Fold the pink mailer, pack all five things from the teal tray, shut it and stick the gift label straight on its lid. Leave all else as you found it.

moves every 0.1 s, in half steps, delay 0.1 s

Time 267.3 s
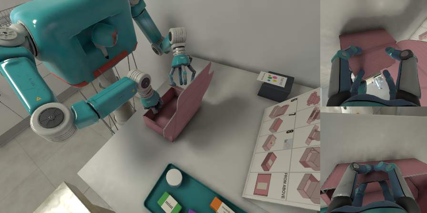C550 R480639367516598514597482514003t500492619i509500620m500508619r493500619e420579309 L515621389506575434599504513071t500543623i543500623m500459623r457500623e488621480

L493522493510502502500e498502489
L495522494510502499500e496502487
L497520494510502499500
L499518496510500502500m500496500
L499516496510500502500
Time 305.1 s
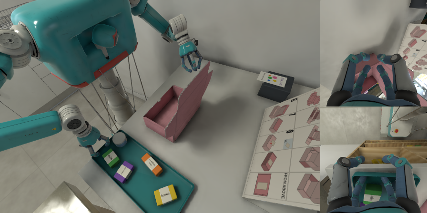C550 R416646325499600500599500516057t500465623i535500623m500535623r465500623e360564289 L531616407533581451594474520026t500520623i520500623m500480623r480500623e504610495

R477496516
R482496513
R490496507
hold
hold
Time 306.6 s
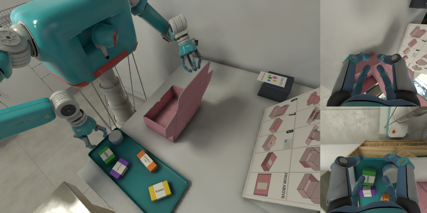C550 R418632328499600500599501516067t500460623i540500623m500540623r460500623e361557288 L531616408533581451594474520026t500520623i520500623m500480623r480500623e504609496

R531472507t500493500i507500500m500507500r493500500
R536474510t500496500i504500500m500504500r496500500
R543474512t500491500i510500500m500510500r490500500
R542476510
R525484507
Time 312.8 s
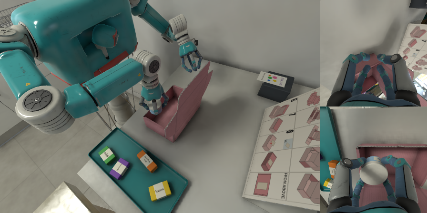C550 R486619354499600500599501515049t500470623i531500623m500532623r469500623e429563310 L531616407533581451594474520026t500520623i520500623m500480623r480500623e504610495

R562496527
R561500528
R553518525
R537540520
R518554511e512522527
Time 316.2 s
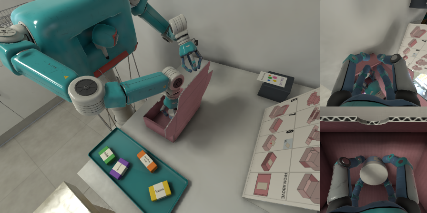C550 R502644361500600500599500515060t500463623i536500623m500537623r464500623e439574329 L531616407533581451594474520026t500520623i520500623m500480623r480500623e504610495

hold
Rm500501500
hold
R499492501
R499474501
R499452499
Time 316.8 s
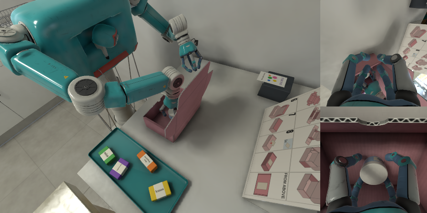C550 R502643361499600500599501515072t500458623i542500623m500542623r458500623e439574329 L531616407533581451594474520026t500520623i520500623m500480623r480500623e504610495

R499430499
R494420497t500499500i501500500r499500500
R479430486500502500500
R462448473i502500500m500501500r498500500
R446472462500504500500t500499500
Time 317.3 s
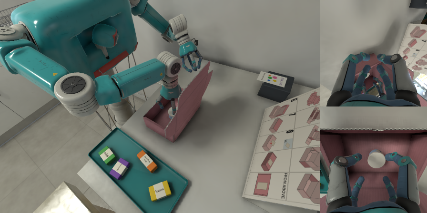C550 R499626359500600500599500514072t500457623i542500623m500542623r458500623e438566322 L531616408533581451594474520026t500520623i520500623m500480623r480500623e504610495

R437488458t500499500m500502500
R430496456501504501500e443496438
R427498456501504501500t500499500i501500500m500502500r499500500
R428500457500504500500t500499500
R432498459500504500500t500498500i502500500r498500500
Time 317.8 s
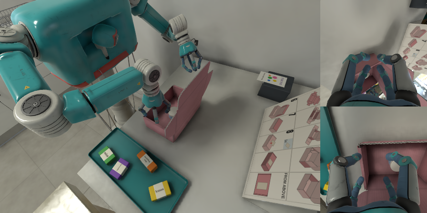C550 R481624347500600500599500511075t500456623i544500623m500544623r456500623e424565306 L531616407533581451594474520026t500520623i520500623m500480623r480500623e504610495

R434496457500504500500m500501500
R433496456499504501500m500501500
R431496454499506501500
R431498454t500499500i502500500m500502500r498500500
R431496454500504500500
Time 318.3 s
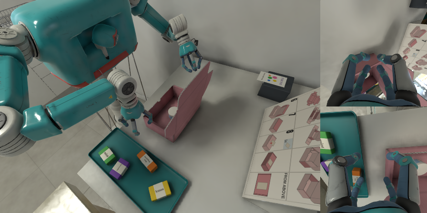C550 R463624335500600499600500506078t500454623i545500623m500545623r455500623e406564294 L531616407533581451594474520026t500520623i520500623m500480623r480500623e504610495

R430496456500504500500t500498500m500502500
R432496459501504501500t500499500
R435498459501504501500t500499500i501500500r499500500
R434498457500504500500t500499500m500501500e423472487
R433498456500504500500i502500500m500502500r498500500
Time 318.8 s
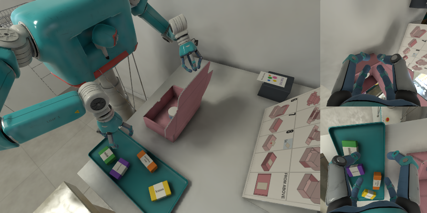C550 R444625323500600500600500502081t500453623i547500623m500547623r453500623e384560288 L531616407533581451594474520026t500520623i520500623m500480623r480500623e504610495

R434504457500504500500t500499500 L499498501
R438516462500504500500m500501500
R459540473
R479558486
R493552495
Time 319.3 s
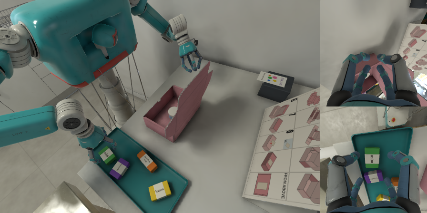C550 R430633313500600500600500500083t500452623i549500623m500548623r451500623e366557287 L531616408533581451594474520026t500520623i520500623m500480623r480500623e504610496

R499532499
R499512501
hold
hold
R499498501500502500500i499500501m500499500r501500501
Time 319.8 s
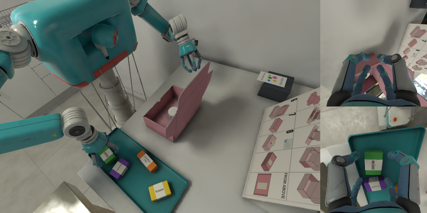C550 R429638313500600500600500500083t500452623i549500623m500548623r451500623e366560287 L531617408533581451594474520026t500520623i520500623m500480623r480500623e504610496

R497506503
R496516504500502500500r501500500
R497524503
R500528500
R500522500
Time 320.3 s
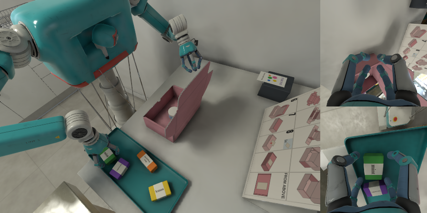C550 R429642314500600500600500498083t500452623i548500623m500548623r453500623e366562288 L531616408533581451594474520026t500520623i520500623m500480623r480500623e504610496

R500514500
hold
R499500501
hold
hold
Rt500504500i496500500m500496500r504500500
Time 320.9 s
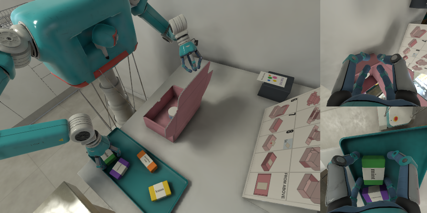C550 R429646313500600500600500498083t500452623i548500624m500548623r453500623e367565288 L531617408533581451594474520026t500520623i520500623m500480623r480500623e504610496

Rt500505500m500495500r505500500
Ri495500500m500495500r505500500
Rt500505500i495500500m500495500r505500500
Rt500505500i495500500m500495500r505500500
Rt500505500i495500500m500495500r505500500
Rt500505500i495500500m500495500r505500500
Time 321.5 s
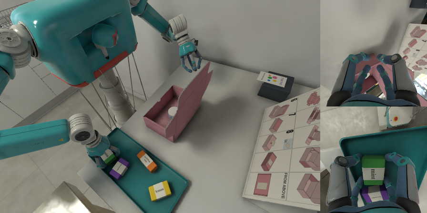C550 R429646314500600500600500498066t500461623i540500624m500540623r460500623e367565288 L531617408533581451594474520026t500520623i520500623m500480623r480500623e504610496

Rt500501500i498500500m500498500r500500501
Rt500503499i494500499m500495499r505500499
Rt500507499i489500498m500489498r511500498
Rt500510498i485500497m500485497r515500497
Ri486500497r514500497
Rm500487497
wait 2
R499476501
R499454501
R499438501
R501426501
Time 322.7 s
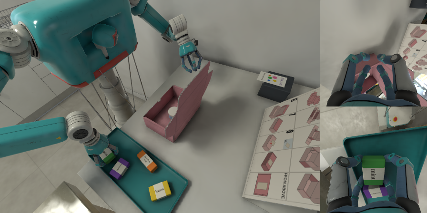C550 R429640314500600500600500498063t500462623i538500623m500538623r462500623e366560288 L531617408533581451594474520026t500520623i520500623m500480623r480500623e504610496

R503422503
R508428506
R523446519e526478495
R541462530500498500500
R554480538500496500500
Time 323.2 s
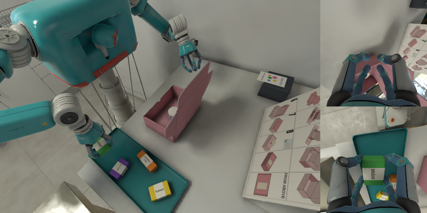C550 R433623316500600500600500499063t500462623i538500623m500538623r462500623e370554286 L531616408533581451594474520026t500520623i520500623m500480623r480500623e504609496

R558492539501496499500
R558496542
R559498544501498499500
R560498545500496500500
R559496547501496499500
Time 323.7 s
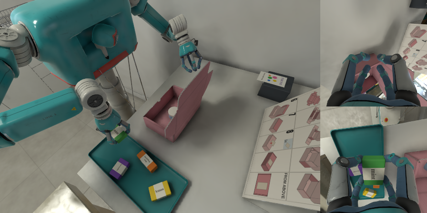C550 R449622327501600501600499502063t500462623i538500623m500538623r462500623e390560289 L531617408533581451594474520026t500520623i520500623m500480623r480500623e504609496

R559494544500496497500
R559496541
R556496541501496499500
R551496540
R551496540501496499500
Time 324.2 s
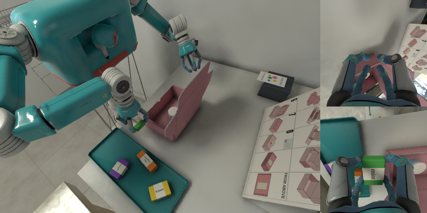C550 R465622339502600502600498505062t500462623i538500623m500538623r462500623e408564295 L531617408533581451594474520026t500520623i520500623m500480623r480500623e504609496

R552496542
R555496545
R556496544500496497500e559496538
R556494544
R555494545501496499500
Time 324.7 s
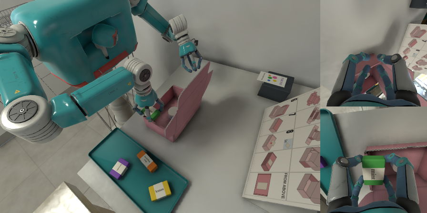C550 R480622350502600502600497508062t500462623i538500623m500538623r462500623e424564305 L531617408533581451594474520026t500520623i520500623m500480623r480500623e504610495

R556494546
R557496545501496499500
R558496542
R558496542500496497500
R558494542
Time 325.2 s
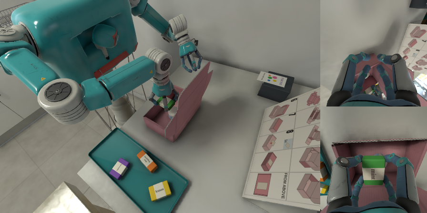C550 R496622362502600504599497511062t500462623i538500623m500538623r462500623e437564320 L531617408533581451594474520026t500520623i520500623m500480623r480500623e504610495

R558496542500496497500
R552512539
R542530534500498500500
R523550522500498500500
R507562510
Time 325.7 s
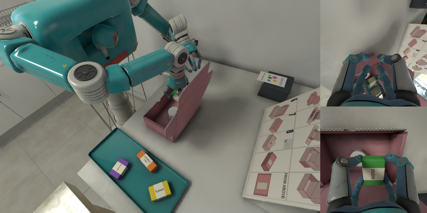C550 R510627372503600504599497514062t500462623i538500623m500538623r462500623e445567336 L531617408533581451594474520026t500520623i520500623m500480623r480500623e504610495

R500568503
R499562501
R498548504e498518515
R499530501
R500512500
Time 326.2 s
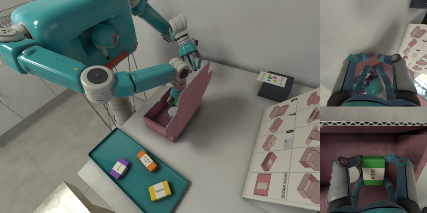C550 R510643373503600504599497514062t500462623i538500623m500538623r462500623e445574341 L531616408533581451594474520026t500520623i520500623m500480623r480500623e504610495

Ri487499497m499488497r513499497
Ri487499497m499488497r513499497
Ri487499497m499488497r513499497
Ri487499497m499488498r513499497
R499498501i487499497m499488498r513499497
R500502500i487499497m499488498r513499497
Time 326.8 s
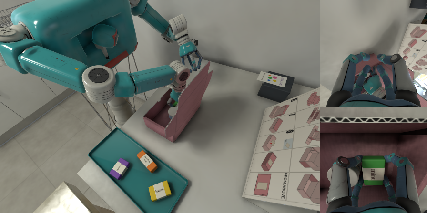C550 R510645373503600504599496514062t500462623i538500623m500538623r462500623e445574341 L531617408533581451594474520026t500520623i520500623m500480623r480500623e504610496

R499504499i487499497m499488497r513499497
R499504499i487498497m499488497r513499497
R499502501i487498497m499488497r513498497
R499496501i487498497m499488497r513498497
Ri487498497m499488497r513498497
Ri487498497m499488497r513498497
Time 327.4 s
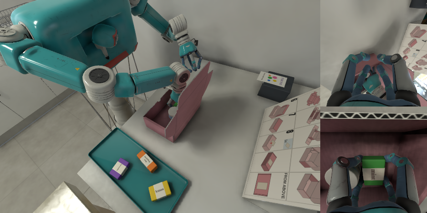C550 R510646373503600504599496514062t500462623i538500623m500538623r462500623e445575342 L531617408533581451594474520026t500520623i520500623m500480623r480500623e504610496

Ri487498497m499488498r513498497
Ri487498497m499488498r513498497
Ri487498497m499488498r513498497
Ri488498497m499488497r512498497
R499498501t500504499i494499499m499494499r506499499
Rt500499500i501500500m500501500r499500500
Rt500498500i502500500m500502500r498500500
Rt500497500i503500500m500503500r497500500
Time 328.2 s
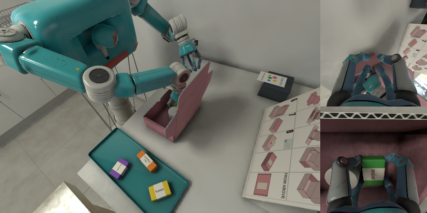C550 R510646373503600504599496514064t500461623i539500623m500538623r461500623e445575342 L531617408533581451594474520026t500520623i520500623m500480623r480500623e504610496

Rt500496500i504500500m500504500r496500500
Rt500494500i506500500m500506500r494500500
Rr493500500
Rt500497500r493500501
R500496500r494500501
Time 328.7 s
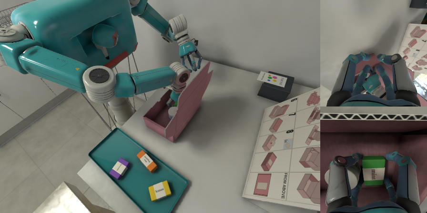C550 R510646373503600504599496514077t500455623i545500623m500545623r456500622e445575342 L531617408533581451594474520026t500520623i520500623m500480623r480500623e504610496

Rr494500501
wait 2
R499484501
R497464500
R499442499r502500500
R497424497r503500500
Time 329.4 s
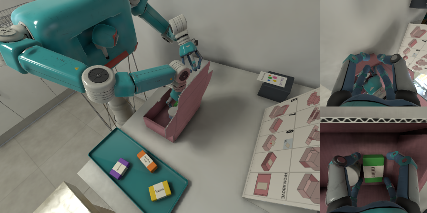C550 R510643373503600504599496514078t500454623i546500623m500546623r450500624e445574340 L531617408533581451594474520026t500520623i520500623m500480623r480500623e504610496

R492420494r504500500
R485426487
R472448472
R458472454499498501500
R449490444e462492432
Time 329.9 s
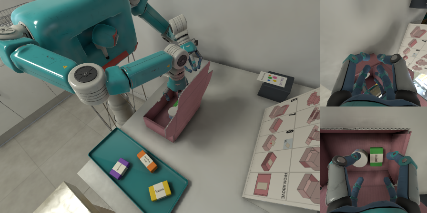C550 R506625368503600504599496515078t500454623i546500623m500546623r454500624e441565327 L531617408533581451594474520026t500520623i520500623m500480623r480500623e504610496

R448496440499498501500
R449498444
R450498445499496501500r499500500 L499498501
R452496444
R450496443
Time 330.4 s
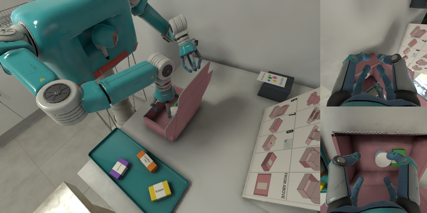C550 R493624354503600502599497517078t500454623i546500623m500546623r454500624e431565313 L531617408533581451594474520026t500520623i520500623m500480623r480500623e504610496

R449496441501498501500
R446496441499498501500t500499500i501500500m500501500
R446498441499498501500
R447498442499498501500
R449496444499498501500e444486465
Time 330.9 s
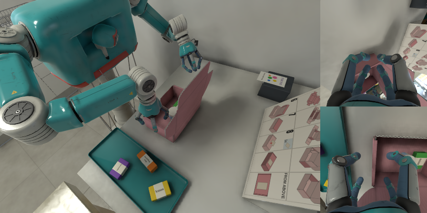C550 R479624337502600502598498519079t500454623i546500623m500546623r454500624e416564300 L531617408533581451594474520026t500520623i520500623m500480623r480500623e504610496

R450496443499498501500i501500500m500501500e443482468
R450496443499498501500
R449496444499496501500
R449496444
R446498444t500499500r499500500
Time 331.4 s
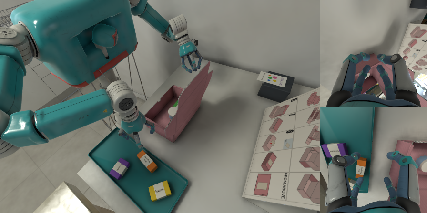C550 R464624320501600501598499521080t500453623i547500623m500547623r454500624e396560290 L531617408533581451594474520026t500520623i520500623m500480623r480500623e504610496

R445500442499498501500
R446498441
R449500441499498501500
R450508443
R461526457500498500500
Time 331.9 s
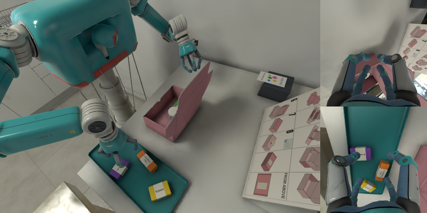C550 R450625304500600500597500523081t500453623i547500623m500547623r453500624e379557287 L531617408533581451594474520026t500520623i520500623m500480623r480500623e504610496

R477550478
R489556491
R497542497
R499522499
R499506501
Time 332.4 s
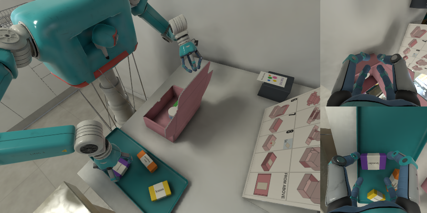C550 R446637299500600500597500524081t500453623i547500623m500547623r453500624e377561287 L531617408533581451594474520026t500520623i520500623m500480623r480500623e504610496

hold
hold
R500498500
R500506500
R497516500
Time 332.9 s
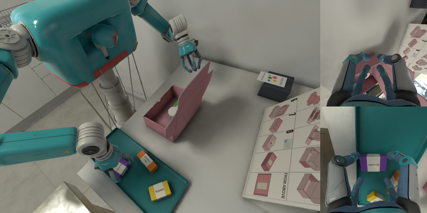C550 R446639299500600500597500524081t500453623i547500623m500547623r453500624e377563288 L531617408533581451594474520026t500520623i520500623m500480623r480500623e504610496

R497526500
R499530499
R500522500e507508502
R500512500
hold
